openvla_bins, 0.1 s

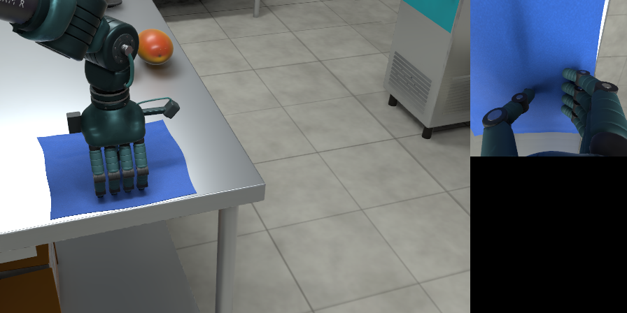R -200 31 1044, -4 81 59, 32 57 -76, 41, tips 0 -32 144, 35 28 147, 12 28 146, -12 29 146, -35 29 146. Camera 1566, 4 -81 -59

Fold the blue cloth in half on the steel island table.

129 130 125 128 128 128 86 128 128 128 128 128 128 128 128 129 128 128 128 128 128 128
